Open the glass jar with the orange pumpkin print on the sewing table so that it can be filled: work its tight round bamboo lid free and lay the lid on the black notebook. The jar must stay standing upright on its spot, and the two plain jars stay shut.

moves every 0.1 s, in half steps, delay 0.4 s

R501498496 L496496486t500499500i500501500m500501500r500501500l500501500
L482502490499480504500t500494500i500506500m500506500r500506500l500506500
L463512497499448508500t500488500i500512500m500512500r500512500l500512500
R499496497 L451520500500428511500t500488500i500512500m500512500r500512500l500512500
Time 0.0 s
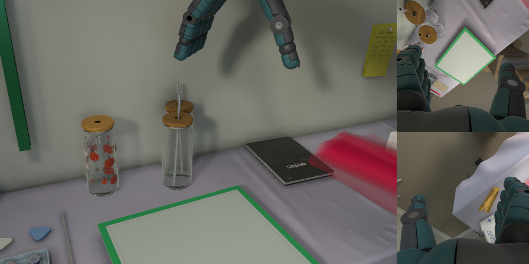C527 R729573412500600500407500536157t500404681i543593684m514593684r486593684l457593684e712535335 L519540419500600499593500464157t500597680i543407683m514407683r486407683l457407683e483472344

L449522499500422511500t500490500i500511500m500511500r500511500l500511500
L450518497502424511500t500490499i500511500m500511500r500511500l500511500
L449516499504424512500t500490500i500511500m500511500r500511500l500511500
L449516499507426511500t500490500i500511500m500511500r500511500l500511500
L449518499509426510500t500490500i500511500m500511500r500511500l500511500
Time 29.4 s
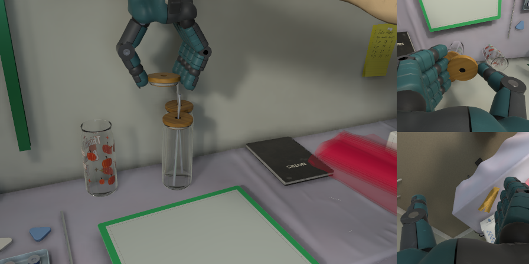C527 R729573412500600500407500536157t500404681i543593684m514593684r486593684l457593684e712535336 L490556432503600501405503469060t500544680i543459684m514459684r486459684l457459684e481495348

L597526526
L595532525
L591536526
L591540526
L586544526
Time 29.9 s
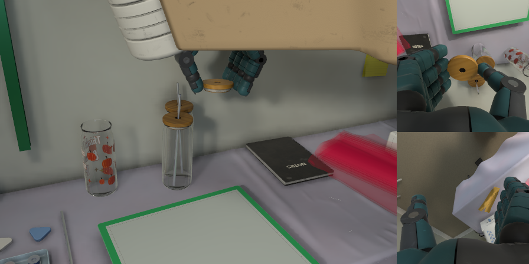C527 R729573412500600500407500536157t500404681i543593684m514593684r486593684l457593684e712535335 L517562440504600501405504469060t500544680i543459684m514459684r486459684l457459684e492517361

L582548527
L580552526
L574560526
L567566526
L561572526
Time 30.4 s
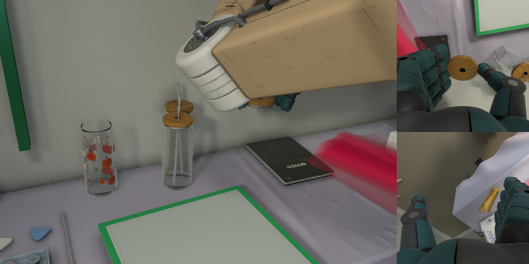C527 R729573412500600500407500536157t500404681i543593684m514593684r486593684l457593684e712535335 L541575448504600501405504469060t500544680i543459684m514459684r486459684l457459684e514535372

L558578527
L546584525
L537586521
L523584512
L513574507
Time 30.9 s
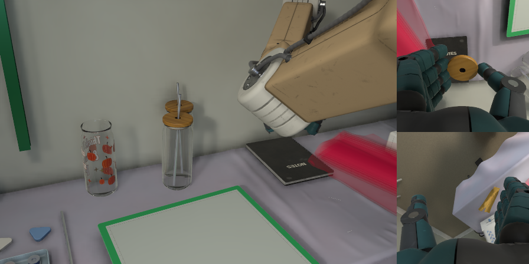C527 R729573412500600500407500536157t500404681i543593684m514593684r486593684l457593684e711536335 L560595456504600500405504469060t500544680i543459684m514459684r486459684l457459684e535545377

L504556501
L499538502
L496522499
L497512497502500501500t500485498i500507499l500507499
L499504497
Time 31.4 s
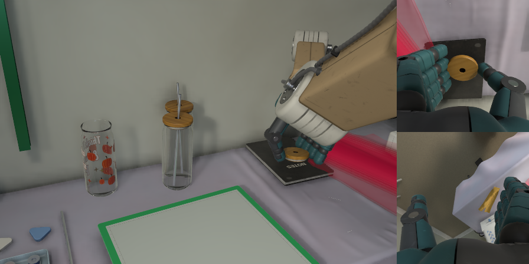C527 R729573412500600500407500536157t500404681i543593684m514593684r486593684l457593684e711536335 L567616461504600500405504469060t500544680i543459684m514459684r486459684l457459684e547549378

hold
hold
hold
L498502495t500488498i500505499m500506499r500506499l500505499
Lt500496500i500502500m500502500r500502500l500502500
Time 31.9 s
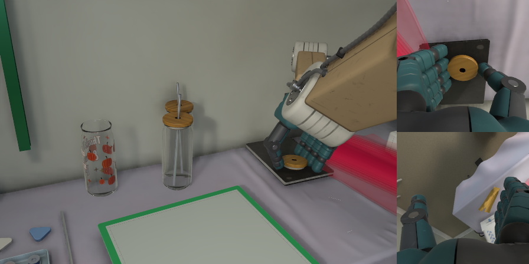C527 R729573412500600500407500536157t500404681i543593684m514593684r486593684l457593684e711536335 L567620461503600501405503469060t500544680i543459684m514459684r486459684l457459684e548549378

Lt500501500i500499500m500499500r500499500l500499500
Lt500501500i500499500m500499500r500499500l500499500
Lt500502500i500498500m500498500r500498500l500498500
Lt500503500i500498500m500498500r500498500l500498500
Lt500503500i500498500m500497500r500497500l500498500
Lt500504500i500498500
Lr500498500l500499500
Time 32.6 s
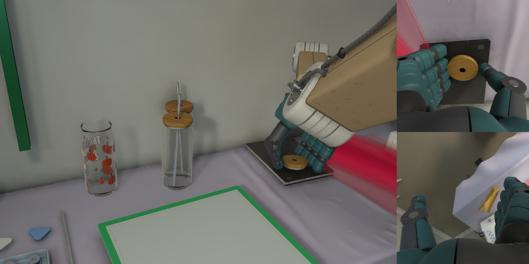C527 R729573412500600500407500536157t500404681i543593684m514593684r486593684l457593684e711535335 L567620461503600501405503469063t500546680i543457684m514457684r486457684l457457684e548549378

Lt500505501m500499500r500498500
L494500494r500499500
L494486494t500505501
L496468494t500507501i500498500m500498500r500498500l500498500
L497440497t500509500i500492500m500492500r500492500l500492500
L501418496t500512500i500487500m500487500r500487500l500487500
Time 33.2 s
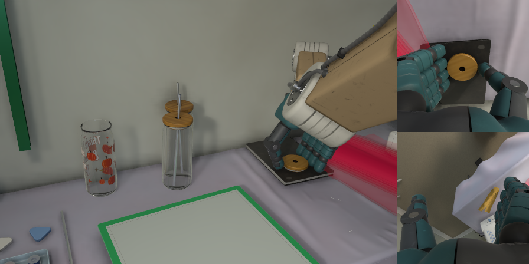C527 R729573412500600500407500536157t500404681i543593684m514593684r486593684l457593684e711535335 L567620461503600501405503469067t500547680i543455684m514455684r486455684l457455684e548549378

L501408498t500512500i500486500m500486500r500486500l500486500
L498410499
L498426499t500505500
L499446497
L499470496
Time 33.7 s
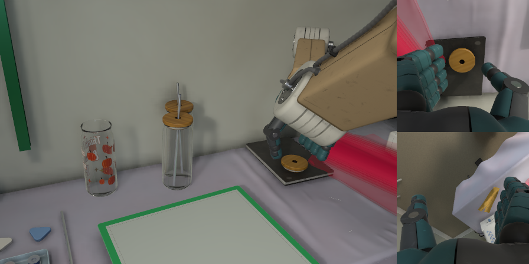C527 R729573412500600500407500536157t500404681i543593684m514593684r486593684l457593684e711536335 L567607461503600502405504469086t500558680i543446684m514446684r486446684l457446684e544547379

hold
hold
hold
hold
hold
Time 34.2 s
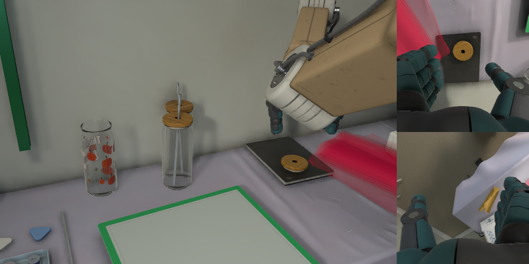C527 R729573412500600500407500536157t500404681i543593684m514593684r486593684l457593684e711535335 L566593461503600502405504469099t500564681i543439684m514439684r486439684l457439684e542543381

L501496498
hold
hold
hold
hold
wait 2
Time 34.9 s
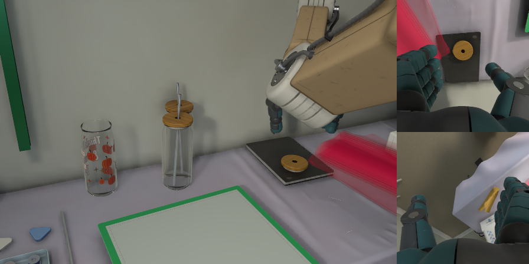C527 R729573412500600500407500536157t500404681i543593684m514593684r486593684l457593684e711536335 L566593462503600501405504469099t500564681i543439684m514439684r486439684l457439684e542543381

hold
hold
hold
hold
hold
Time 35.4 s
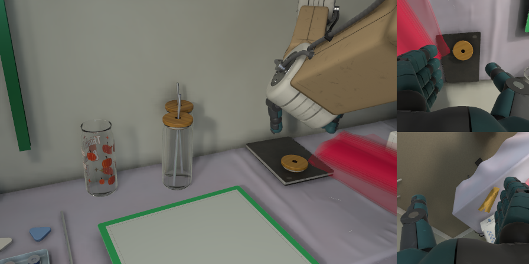C527 R729573412500600500407500536157t500404681i543593684m514593684r486593684l457593684e711536335 L566593462503600501405504469099t500564681i543439684m514439684r486439684l457439684e542543381

hold
hold
hold
hold
hold
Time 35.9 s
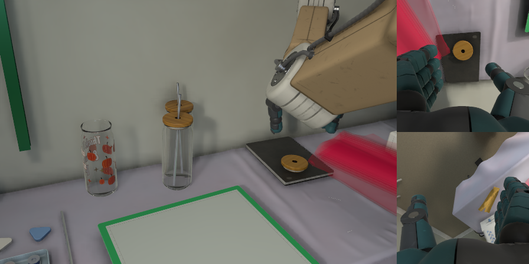C527 R729573412500600500407500536157t500404681i543593684m514593684r486593684l457593684e711536335 L566593462503600501405504469099t500564681i543439684m514439684r486439684l457439684e542543381

done
